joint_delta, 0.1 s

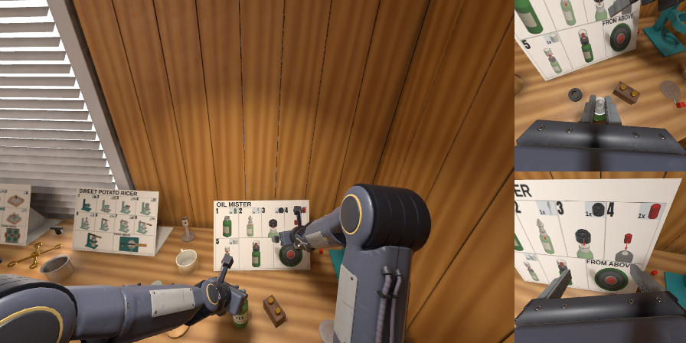R joints -3 22 -31 113 138 6 27, 531 -401 186, 69 -16 -70, -23 -97 0, 110. L joints -43 44 -3 112 31 -3 132, 425 -152 159, 38 -53 -75, -81 -59 1, 16. Torso joints 595. Base. Camera 56 -41 778, 80 -38 -46, -43 -90 0

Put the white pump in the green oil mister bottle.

L512508513502497487497492 B500500500
